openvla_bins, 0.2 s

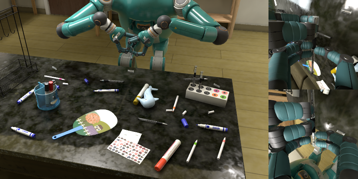R -10 -223 1471, 71 59 39, -71 58 40, 10, tips 0 -14 129, 12 13 130, -12 13 130. L -18 -197 1432, -71 58 41, 71 58 40, 3, tips 0 11 129, 12 -9 130, -12 -9 130. Base. Camera 1277, 0 -82 -57

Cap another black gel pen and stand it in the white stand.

128 128 128 128 128 128 0 128 128 128 128 128 128 128 128 128 128 131 125 128 128 128 0 128 128 128 128 128 128 128 128 128 128 128 128
